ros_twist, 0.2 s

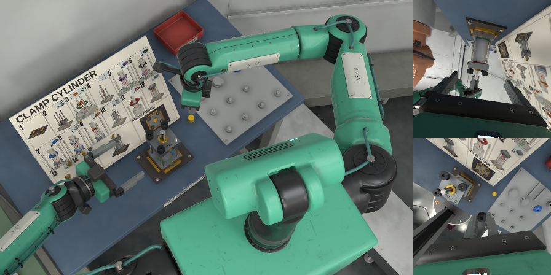R 505 -86 201, 0 1 -100, 82 -57 -1, 20. L 463 134 138, 26 -94 -21, 96 26 0, 110. Base. Camera -90 230 1436, 36 -22 -91, -46 -89 4

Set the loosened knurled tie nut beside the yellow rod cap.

right_twist: {linear: {x: 0.023, y: -0.032, z: -0.020}, angular: {x: 0.00, y: -0.04, z: -0.71}}
right_gripper: {position: 0.012}
left_twist: {linear: {x: 0.000, y: 0.000, z: 0.000}, angular: {x: 0.00, y: 0.00, z: 0.00}}
left_gripper: {position: 0.110}
cmd_vel: {linear: {x: 0.000, y: 0.000}, angular: {z: 0.00}}
